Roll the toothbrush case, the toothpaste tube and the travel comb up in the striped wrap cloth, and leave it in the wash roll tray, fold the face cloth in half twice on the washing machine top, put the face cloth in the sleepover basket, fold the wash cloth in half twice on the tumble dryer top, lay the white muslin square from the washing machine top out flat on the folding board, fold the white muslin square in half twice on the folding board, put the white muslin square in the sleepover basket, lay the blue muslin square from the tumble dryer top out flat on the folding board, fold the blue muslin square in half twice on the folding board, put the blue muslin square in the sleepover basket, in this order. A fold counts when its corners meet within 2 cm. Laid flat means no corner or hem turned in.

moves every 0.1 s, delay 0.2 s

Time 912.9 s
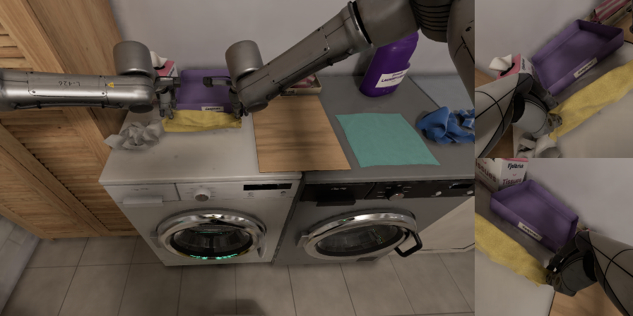C549 R501613393501600495500505600000t518548632i525563635m506560634r489557631e566514329 L448613393500600494500494400000t518453633i525438636m506441635r489446632e381543312 E500549

R501508490507500500500t501512495 L501508489507500500500t501486494
R501508489507500500500t501512495 L501507490507500500500t501486494
R501508489506500501500t501512495 L501507490506500500500t501486494
R501507490505500501500t501512495 L501506490505500500500t501486494
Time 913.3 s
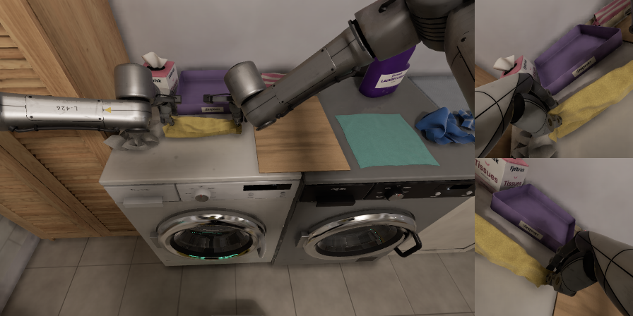C549 R501617390501600505500495600000t518548632i525563635m506560634r489557631e568518329 L448617390500600505500505400000t518453633i525438636m506441635r489446632e377548309 E500549

R501507490504500500500t501512495 L502506490504500500500t501486494
R501506490504500500500t501512495 L501507490504500500500t501486494
R501507490503500500500t501512495e499508502 L501507490504500500500t501486494
R501507490503500500500t501512495e498508502 L501507490504500500500t501486494
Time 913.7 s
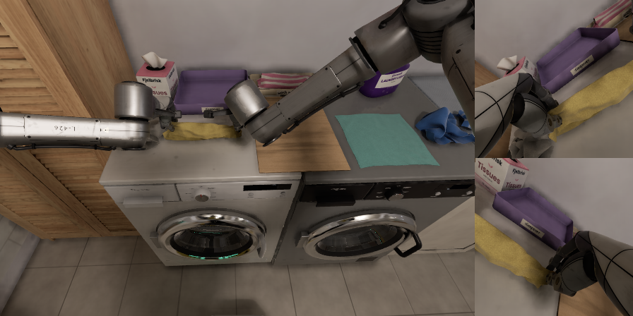C549 R501620386501599513500487599000t518548632i525563635m506560634r489557631e570522330 L448620386500599513500513401000t518453633i525438636m506441635r489446632e374553307 E500549

R501507490503500500500t501512495e498509502 L502506490503500500500t501486494
R501507490t501512495e499509502 L501506490t501486494
R501506490t501512495e501506501 L500506491t501486494
R501506489499500500500t501512495e500505501 L501506490499500500500t501486494e500501500
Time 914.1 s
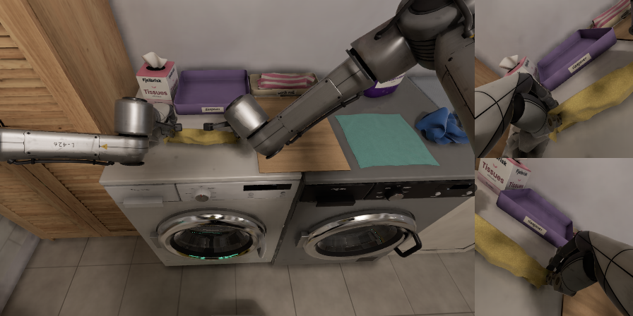C549 R501623383501598518500482598000t518548632i525563635m506560634r489557631e570525331 L448623383500598518500518402000t518453633i525438636m506441635r489446632e373557305 E500549

R501506490498500500500t501512495e500504501 L501506489498500500500t501486494
R501505491498500500500t501512495e499503501 L501504490497500500500t501486494
R501506491497500500500t501512495e499504501 L501505491496500500500t501486494
R501505492494500500500t501512495e500501500 L501505492495500500500t501486494
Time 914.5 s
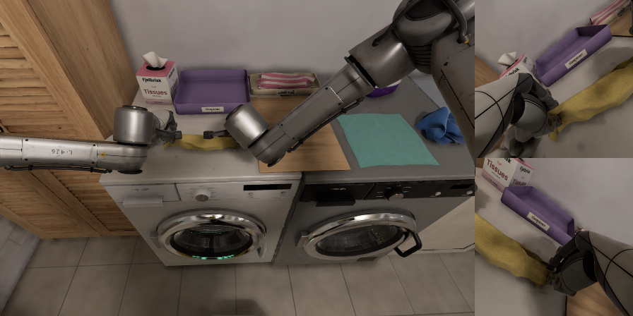C549 R501626379501599517500483599000t518548632i525563635m506560634r489557631e570527331 L448626379500599517500517401000t518453633i525438636m506441635r489446632e372558304 E500549

R501504493492500500500t501512495e500496499 L501504493493500500500t501486494
R501503494491500500500t501512495e499495499 L501503494491500500500t501486494
R501502495492500500500t501512495e497497500 L501502495491500500500t501486494
R501501497t501512495e499498500 Lt501486494
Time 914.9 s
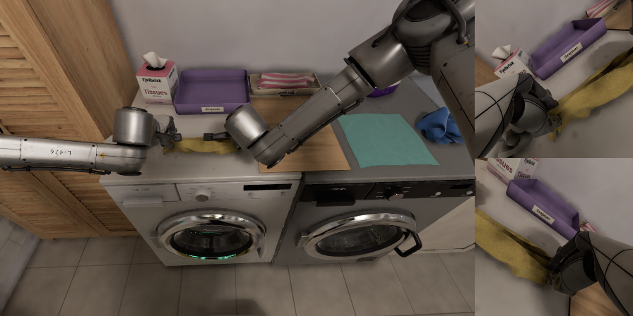C549 R501629376501600510500490600000t518548632i525563635m506560634r489557631e570526331 L448629376500600510500510400000t518453633i525438636m506441635r489446632e372557304 E500549

Rt501512495 Lt501486494
Rt501512495 Lt501486494
Rt501512495 Lt501486494
Rt501512495 Lt501486494
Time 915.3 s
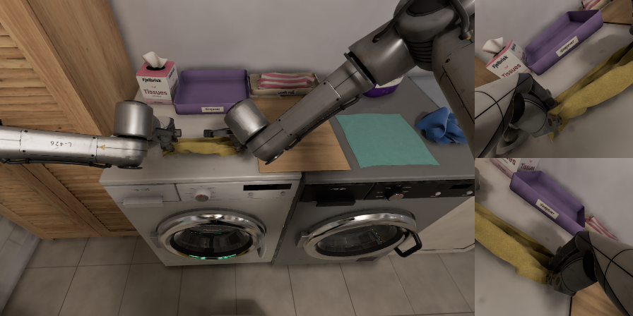C549 R501630374501600502500498600000t518548632i525563635m506560634r489557631e570525331 L448630374500600502500502400000t518453633i525438636m506441635r489446632e373554305 E500549

R501497500498500500500t501512495 L501497500499500500500t501486494
R501494501495500500500t501512495 L501494501496500500500t501486494
R502490502493500501500t501512495 L500490503493500501500t501486494
R502488502493500501500t501512495 L500489503491500501500t501486494
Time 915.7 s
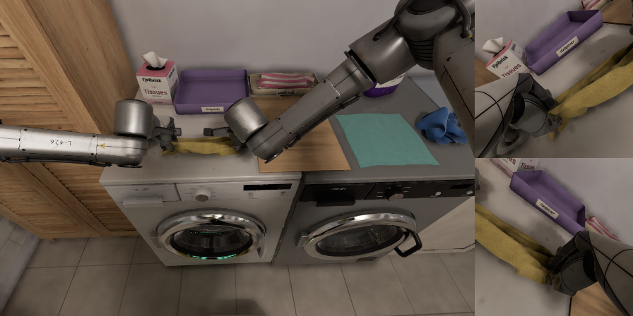C549 R501629374501600500500500600000t518548632i525563635m506560634r489557631e570525331 L448629374500600500500500400000t518453633i525438636m506441635r489446632e373554305 E500549

R502489502492500500500t501512495 L501489502491500500500t501486494
R501490502491500500500t501512495 L501490501491500500500t501486494
R500491501491500500500t501512495e491486497 L500491501491500500500t501486494
R501492500490500500500t501512495 L501492501490500500500t501486494
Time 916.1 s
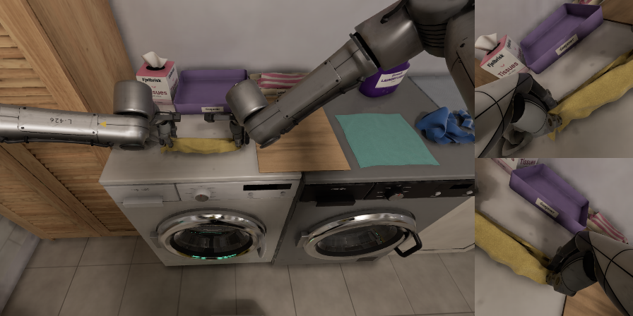C549 R501625375500599489500511599000t518548632i525563635m506560634r489557631e569519330 L447625375500599488500488401000t518453633i525438636m506441635r489446632e375548307 E500549

R501493500490500500500t501512495 L501493500490500500500t501486494
R501493500490500500500t501512495 L501494499490500500500t501486494
R501494500490500500500t501512495 L501493500490500501500t501486494
R501494499489500500500t501512495 L501493500489500501500t501486494
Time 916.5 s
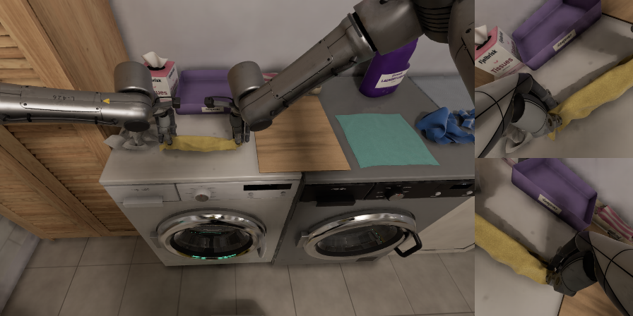C549 R501623375500597474500526597000t518548632i525563635m506560634r489557631e567514329 L448623375500596473500473404000t518453633i525438636m506441635r489446632e378544310 E500549

R501495499489500499500t501512495 L501495499490500500500t501486494
R501497498491500499500t501512495 L501498498491500500500t501486494
R500501497492500500500t501512495 L501501498492500500500t501486494e512497509
R500505497494499500500t501512495 L501504498494500500500t501486494
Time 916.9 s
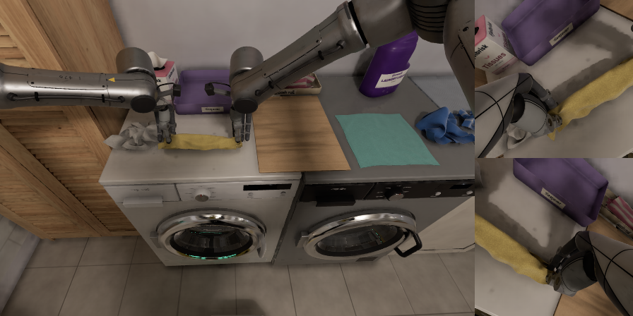C549 R501620375500591459500541591000t518548632i525563635m506559634r489557631e565514329 L447621374500591459500459409000t518453633i525438636m506441635r489446632e382541313 E500549

R501507497496499500500t501512495 L501506497496500501500t501486494
R501504497498500500500t501512495e497506502 Lt501486494
Rt501512495e496502501 Lt501486494
Rt501512495 Lt501486494
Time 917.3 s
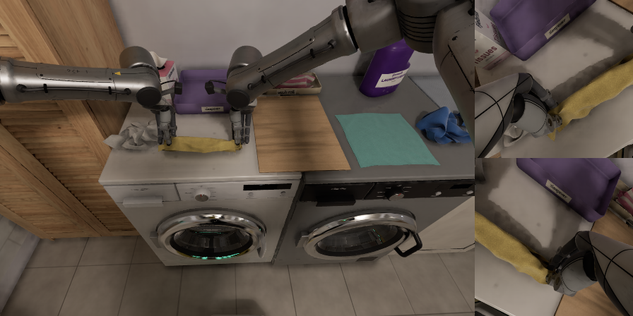C549 R501623373500588452499548588000t518548632i525563635m506559634r489557631e564518330 L448623373500588452500452412000t518453633i525438636m506441635r489446632e385540315 E500549

Rt501512495 Lt501486494
Rt501512495 Lt501486494
R502500500t501512495 L501500500t501486494
R502502500501500500500t501512495 L501502500501500499500t501486494
R502504500502500500500t501512495 L501504500502500499500t501486494
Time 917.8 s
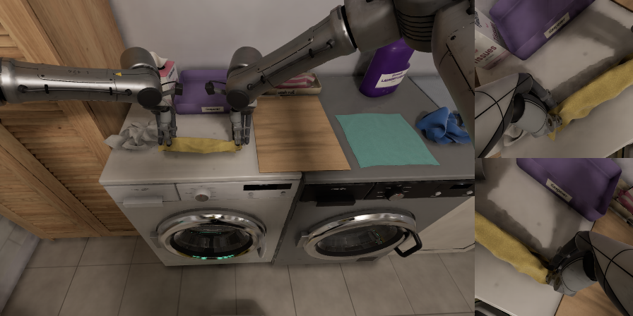C549 R501623373500588452500548588000t518548632i525563635m506559634r489557631e564518330 L448623373500588452500452412000t518453633i525438636m506441635r489446632e385540315 E500549

R501505500502500500500t501512495 L500505500t501486494
R501505501504501500500t501512495 L500505500503500500500t501486494
R502504502506501500500t501512495 L501504501506500500500t501486494
R501503501508500500500t501512495 L501503500509500500500t501486494
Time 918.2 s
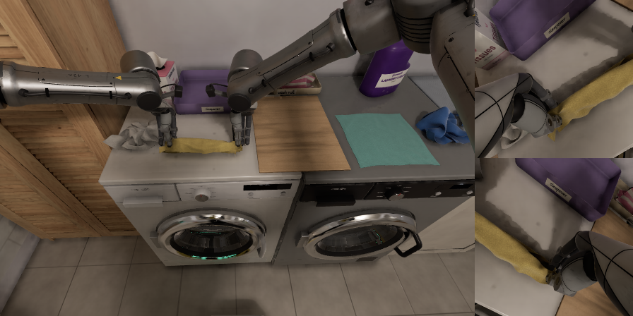C549 R501624374500589454500546589000t518548632i525563635m506559634r489557631e563518330 L448625374501588453500453412000t518453633i525438636m506441635r489446632e384541315 E500549

R501503500509500500500t501512495 L501503500510500500500t501486494
R501503499510500500500t501512495 L501503500510500500500t501486494
R501503500510500500500t501512495 L501503500510500500500t501486494
R501503500510500501500t501512495 L501503500510500500500t501486494
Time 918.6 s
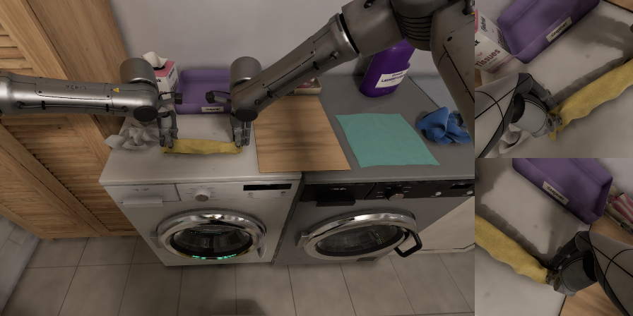C549 R501626375500593463500537593000t518548632i525563635m506559634r489557631e563517330 L448627375500593463500463407000t518453633i525438636m506441635r489446632e382543313 E500549

R501503499510500501500t501512495e502503501 L501502499509500500500t501486494
R502502499510500500500t501512495 L500501498509500500500t501486494
R501501498510500500500t501512495 L500502498510500500500t501486494
R501502498509500500500t501512495 L501502498510500500500t501486494
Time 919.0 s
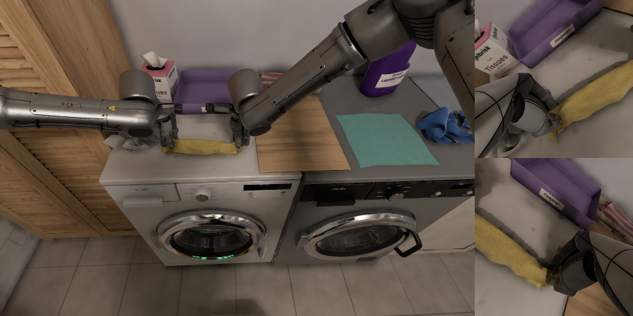C549 R501628376500597477500523597000t518548632i525563635m506559634r489557631e564517329 L448628376500597477500477403000t518453633i525438636m506441635r489446632e379546311 E500549

R501503499509500501500t501512495 L501502499509500500500t501486494
R501502499508500501500t501512495 L501501499508500500500t501486494
Rt501512495 L501501499t501486494
R501500499502500500500t501512495 Lt501486494
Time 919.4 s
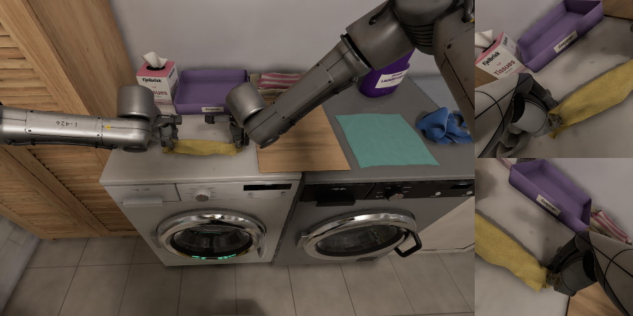C549 R501629377501600491500509600000t518548632i525563635m506559634r489557631e566520330 L448629377500600491500491400000t518453633i525438636m506441635r489446632e376551308 E500549

Rt501512495 Lt501486494
Rt501512495 Lt501486494
Rt501512495 Lt501486494
R501498499499500500500t501512495 L501497499t501486494
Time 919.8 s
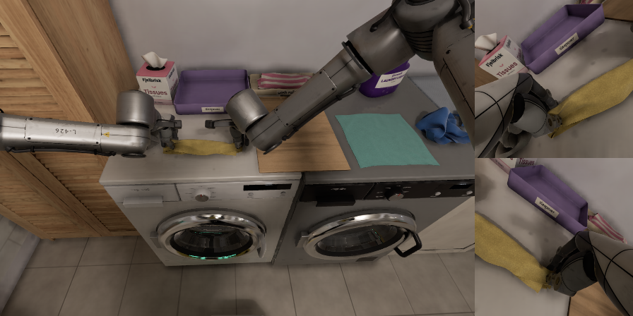C549 R501630377500600496500504600000t518548632i525563635m506559634r489557631e567521331 L448630377500600494500494400000t518453633i525438636m506441635r489446632e375552307 E500549

R501493501497500500500t501512495 L501493501498500500500t501486494
R501488503496500500500t501512495 L501488503497500500500t501486494
R502485504496500500500t501512495e494487497 L501486504496500500500t501486494
R501485504496500500500t501512495e494485496 L501485505496500500500t501486494
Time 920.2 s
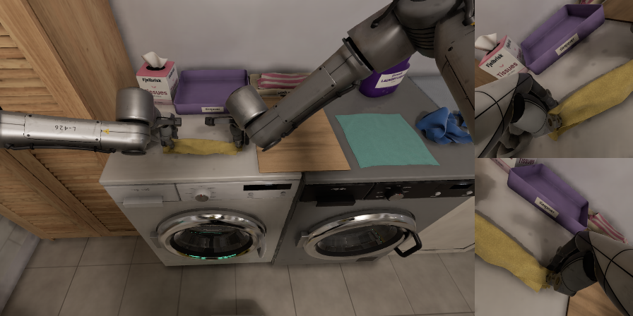C549 R501628377500600493500507600000t518548632i525563635m506559634r489557631e567520330 L448628377500600492500492400000t518453633i525438636m506441635r489446632e375551307 E500549

R501485503496499500500t501512495e494486496 L501485504496500500500t501486494
R501485504496499500500t501512495 L501485504496500500500t501486494
R501486506496500500500t501512495 L501486506496500500500t501486494e507488506
R500487507497500500500t501512495 L501487508497500500500t501486494e510488508
